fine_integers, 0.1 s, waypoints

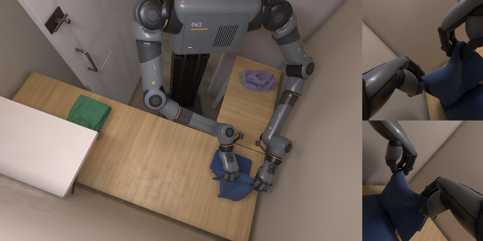R 607 91 950, 48 -3 -88, 88 8 47, 4, tips 19 39 122, 25 60 125, 6 59 124, -13 55 121. L 658 208 952, 40 -21 -89, -77 46 -45, 1, tips 16 -44 121, 25 -62 125, 6 -61 124, -13 -55 121. Base. Camera 634 -217 1887, -32 11 -94, 11 99 8
60729,9054,94984,18551,19942,4428,369,1855,3949,12169,2467,5995,12454,560,5943,12396,-1326,5473,12105,65809,20820,95201,-14099,24615,-5657,119,1649,-4369,12086,2482,-6154,12470,560,-6120,12416,-1332,-5538,12094,0,0,0

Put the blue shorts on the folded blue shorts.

59244,9744,93670,18760,20290,4370,0,2025,5870,11349,2373,4545,11924,560,5424,12167,-1346,5501,12109,64399,21438,93889,-14051,25092,-5101,0,1950,-6016,11365,2383,-4573,11872,560,-5682,12170,-1357,-5669,12100,40,-1,7
